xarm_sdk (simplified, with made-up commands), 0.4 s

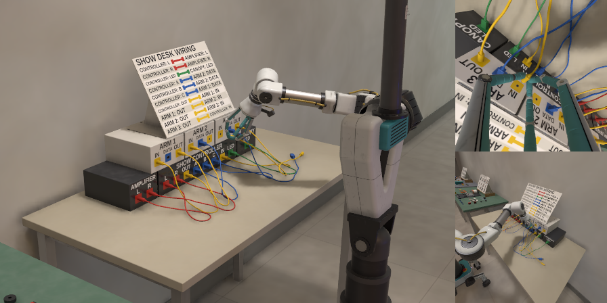R 750 -407 136, 54 -3 -84, -12 99 -11, 7, tips 0 -20 197, -2 0 197, -8 0 200. Base. Camera -568 1484 940, 54 -76 -35, -81 -58 1
arm.set_servo_cartesian([750.2, -407.2, 136.1, -172.5, 31.6, -168.9])
arm.set_gripper_position(33)
arm.move_thumb(0.0, -19.8, 197.4)
arm.move_index(-1.7, 0.0, 196.9)
arm.move_middle(-7.8, -0.2, 200.3)
base.move(0.0, 0.0, 0.0)

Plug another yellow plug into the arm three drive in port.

arm.set_servo_cartesian([773.0, -406.1, 136.3, -172.7, 30.6, -168.2])
arm.set_gripper_position(126)
arm.move_thumb(0.0, -3.1, 192.1)
arm.move_index(-22.9, -12.9, 184.8)
arm.move_middle(23.4, -14.1, 184.2)
base.move(0.0, 0.1, 0.0)
